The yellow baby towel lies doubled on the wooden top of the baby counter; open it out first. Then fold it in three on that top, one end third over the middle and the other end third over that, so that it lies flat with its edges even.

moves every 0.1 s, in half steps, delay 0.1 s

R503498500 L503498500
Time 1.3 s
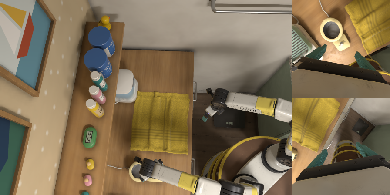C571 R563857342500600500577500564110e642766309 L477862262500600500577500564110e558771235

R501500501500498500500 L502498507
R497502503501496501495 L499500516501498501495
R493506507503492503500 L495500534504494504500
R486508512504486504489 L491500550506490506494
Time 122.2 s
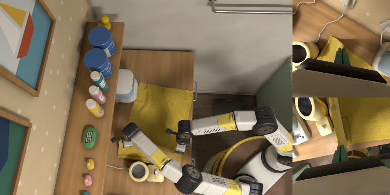C571 R513871290490595472520530593002e606783312 L433871308470596500484495599002e521807250

R513520524490500499500 L508518524501494501500
R512518522490498499500 L508516524501494501500
R512518522491498497500 L505514524504494501500
R512516520493500499500 L505512521
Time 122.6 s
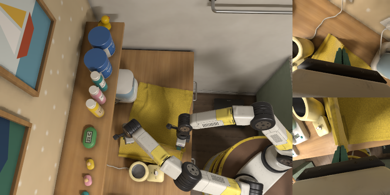C571 R515875295491593465520536591002e606786318 L435876313471596500481494598002e521809254

R510512515494500500500 L505510518501496501500
R510508513496500499500 L503506514501496501500
R509506508 L500502508
R509504503499498499500 L501500504
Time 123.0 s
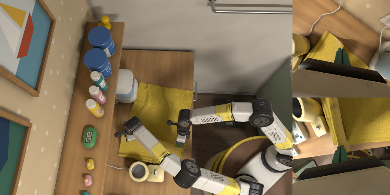C571 R515878299491592462520539590002e606787322 L435879317471596501478493597002e521810257

hold
R507500498
R506500500499500499500
hold
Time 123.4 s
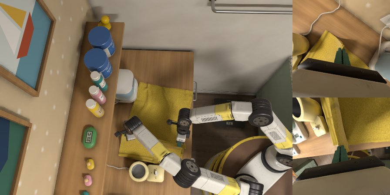C571 R515879300491592461519540590002e606788322 L436879318471596501478492597002e521811257

R507500498
hold
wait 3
R507502501 L500498503501498501500
R507504504 L500502506
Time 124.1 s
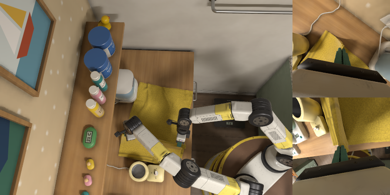C571 R515879300491592461520540590002e606788322 L436879318471596501478492597002e521811257

R509508511496500499500 L502506510501496501500e493518510
R510512515494500497500 L504506513501494501500
R512514517493498499500 L506508517503494503500
R512516520493500499500 L506512520503494503500
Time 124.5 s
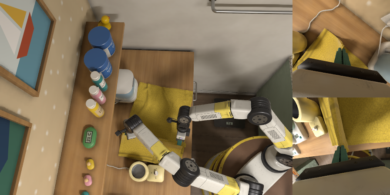C571 R516881303491591459520542588002e606789324 L436881321471596501475492597002e520813258

R512518520493500499500 L506512520503494500500
R510518518493500499500 L506512520503494500500
R510518518493498499500 L507514518
R510518518493498499500 L506514517503496503500
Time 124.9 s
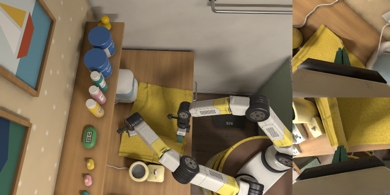C571 R517885307491589454520547586002e605792329 L437885325472596501472490595002e520815261

R512520520493500499500 L505514518504494501500
R510520518493500499500 L505514518503494500500
R510518518492500500500 L505514518501494501500
R512518517492498500500 L503514517501494501500
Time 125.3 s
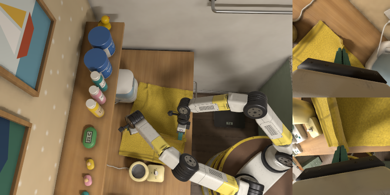C571 R518889312491586450520551584002e605796334 L438889329472596502468489594002e519817264

R512518517493498499500 L503514517501494501500
R510520515493500499500 L503516517503494500500
R510522515491500497500 L506516517
R510522515491498497500 L505518515501494501500
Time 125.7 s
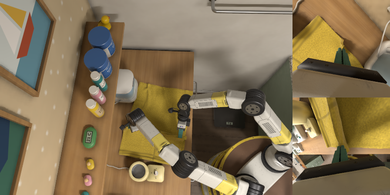C571 R518893316491583445520555581002e605800338 L439893333472596502465488593002e519820268

R509522514493498499500 L503518514501494501500
R509522514493498499500 L503518514501494501500
R510522513493498499500 L505516515
R510522513493498499500 L505518515501496501500
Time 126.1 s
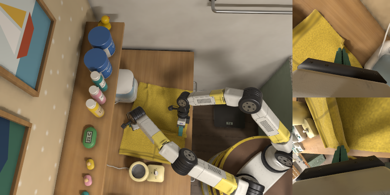C571 R519898319492580441520559578002e604806343 L440898337473596501462488592002e519823271

R510522513 L504520513501496501500
R509524511496500499500 L504520513501496501500
R510524510494500500500 L503520511
R510524510 L503522511501498501500
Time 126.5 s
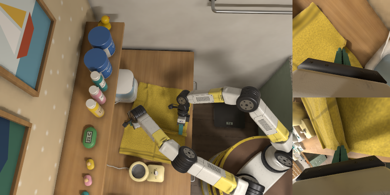C571 R520903322492578438520562576002e603810346 L441903340473596501460488591002e519826274

R510522510 L502518510
R509518508497500500500 L500514508501498501500
R509514505 L500510506
R509510503499498499500 L501506504
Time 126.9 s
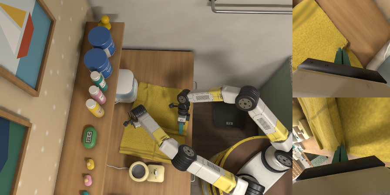C571 R520907324492577437519564575002e603814348 L441907342473596501459488590002e519830276

hold
R507502498
hold
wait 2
Le494520500
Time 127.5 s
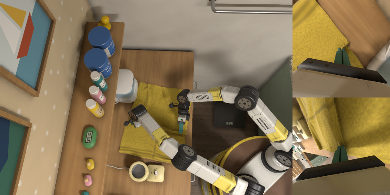C571 R520908325492577436519564575002e602815349 L441908342473596501459488590002e519830277

hold
Le493522499
R507496496 L500494497
R507492493501500499500 L498490493
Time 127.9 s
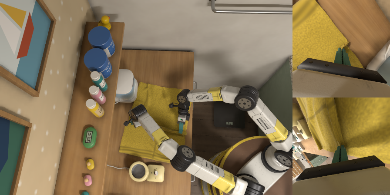C571 R520908325492577436519564575002e602815349 L441908343473596501459488591002e518832276

R507482487504500499500 L498478487500500503500
R505472483507498498500 L500468480500502503500
R504462479507498498500 L500460475500504503500
R505456474507500498500 L499452469500504503500
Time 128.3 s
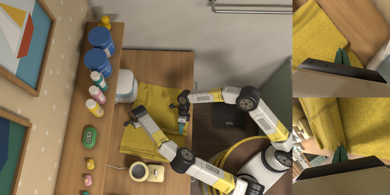C571 R520905323492579439519561577002e603811347 L441905340473596501460488591002e518829272

R505454472508500500500 L502450466499506501500
R504452470511500500500 L504448465499506501500
R502450469511500500500 L502448463499506501500
R501448467511500500500 L499448463499508501500
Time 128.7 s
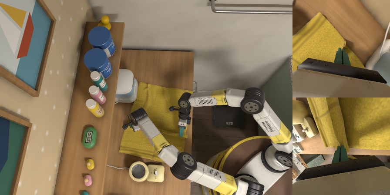C571 R520895317492583445520556581002e605801340 L441895334471596502465488593002e518820265

R498450468511500500500 L498450462499508501500
R497456466511500500500 L499452463499506501500
R495458465511500500500 L498454462496506501500
R494458463513500501500 L498458462496508501500
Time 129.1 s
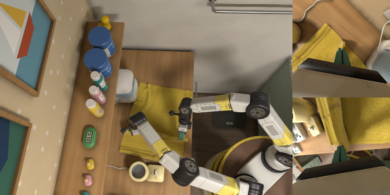C571 R519884310491588452520548585002e607793332 L441885325471596502470488595002e519813258

R495458462513502501500 L496458460499508501500
R495460462513502501500 L494458461499508501500
R495460465513500501500 L495456462496508501500e501494482
R494458466514500500500 L495458462496508501500
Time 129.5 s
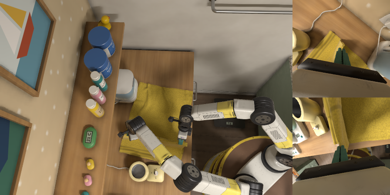C571 R517876302490592461520540589002e608786323 L439876317470595502476490597002e521807252

R494456463516500501500 L494460461496508501500
R494458461514500503500 L495460462497508500500
R494458461513500501500 L494460461496508501500
R494458461513502501500 L494458461496508501500
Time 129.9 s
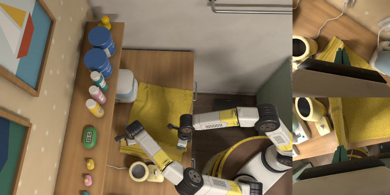C571 R515867293489595471520531593002e609781313 L437867308469595501482493598002e522804246

R492460459513502501500 L495460459496508501500
R494462458513500501500 L494460461496508501500
R494462458511500503500 L492460462496508501500
R492462459511500503500 L491460461496508501500
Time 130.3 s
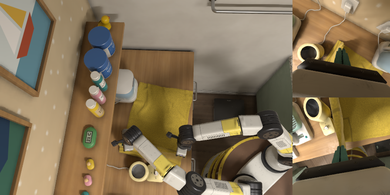C571 R513858284489597480521522595002e609779305 L435859300468595501489496599002e524801242

R489462459513500504500 L494460458496508504500
R491462458514500503500 L496460458496508504500
R495460459513500501500 L498460456497508503500
R496460460511500503500 L499458458497508503500
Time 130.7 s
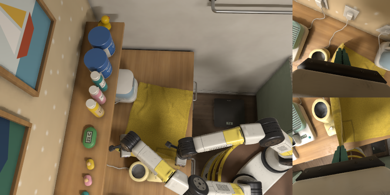C571 R511850275486599490520513597002e607778296 L433850291466594500495499600002e527797238

R499462460510500504500 L501460456497508503500e505494474
R499464458511500503500 L502462458500510503500
R499468460510500504500 L501466462500510503500
R501472465509500503500 L499472469500508503500
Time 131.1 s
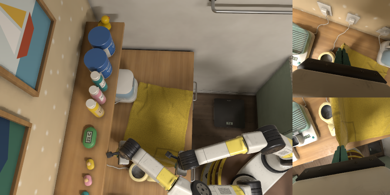C571 R510841266484599498520505598002e606778289 L433842281465594501501500600002e529794232

R502478474506500503500 L501478479
R502488483504500501500 L504484484500502500500
R503492491 L504492490500502500500e493508493
R504496496501500501500
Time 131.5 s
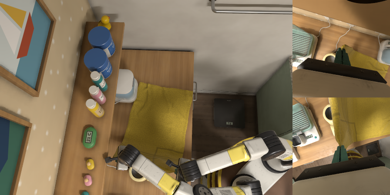C571 R509837260483598503520501598002e606779284 L432837276464593502505499600002e531793229

hold
hold
R503498500
hold
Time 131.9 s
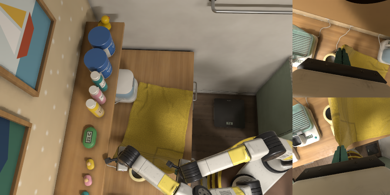C571 R509837260482598503520500598002e606778283 L432837275464593503506499600002e530793228

hold
L504496499
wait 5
R506502503 L501500501
R506506506 L501504504
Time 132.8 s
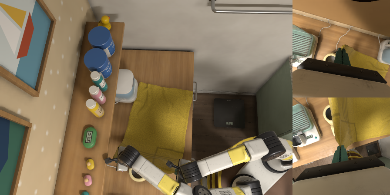C571 R509837260482598503520500598002e606778283 L432837275464593503506499600002e530793228

R504510510499500499500 L502508507499500499500
R506514511 L504512510
R507520515497500500500 L503518514500498497500
R510522518496500499500 L505522515500496497500
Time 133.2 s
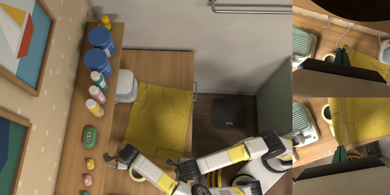C571 R510840262483599502520501598002e606778285 L432840277465594502506500600002e529794229

R509524520494500497500 L505526518500496497500
R507526518493500499500 L505528521499496499500
R507526521494500500500 L506528520500496497500
R509526520493500499500 L507528521500496497500
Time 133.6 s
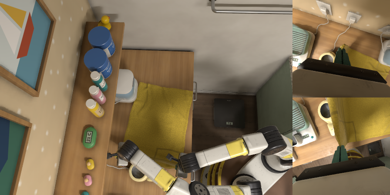C571 R511846267484599498520505598002e607777289 L432846282467594500502500600002e527797232

R509526517493500499500 L507526521500494497500
R507528518492500500500 L509526520501494499500
R509528520490500499500 L507526518500494500500
R509528522490500499500 L507526521500494500500
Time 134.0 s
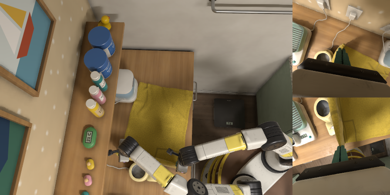C571 R512852271485599492521511597002e608777293 L433853286469595499498500600002e525799235

R507526521490500499500 L509526522500494500500
R507524521490500499500 L509524520500494500500
R509524522490500499500 L507522521500494503500e490516513
R510524524489498500500 L508522524500494503500
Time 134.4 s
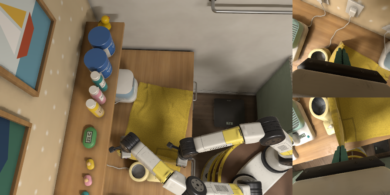C571 R513859276487598485521518596002e609778299 L434859291469595498493500600002e524800238

R510522524487498499500 L509524522500494503500
R509522525490500499500 L509524522501492501500
R509524522490500499500 L508522524500492500500
R510524521490500499500 L508522524499494501500
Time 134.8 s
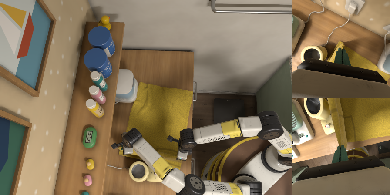C571 R514864281488596477520526595002e609779305 L435865296468595496487500599002e523802240

R510522524489500500500 L509522522500494503500
R510522524489500500500 L509524522500494503500
R510524524490498499500 L509522522500492503500
R509524522490498499500 L509522522500492503500
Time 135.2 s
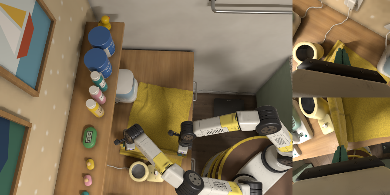C571 R515870287488594469520533592002e609781311 L436870302467594494483500599002e522804244

R509524522489500500500 L509522522500494503500
R508524524489500500500 L509522522500494503500
R508524524487500499500 L509522522499492501500
R509522522489500500500 L507524521499492501500
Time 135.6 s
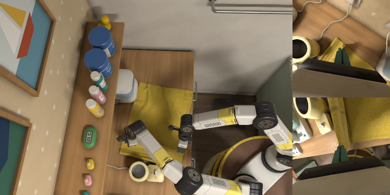C571 R516875292489591461520540589002e608784318 L437876307466594492477500597002e522806248

R507522521489498500500 L509524522500494503500
R509524520490498499500 L509522520500494503500e490522519
R509526520490500499500 L507522521500494503500
R509526520490500502500 L507524521500494503500
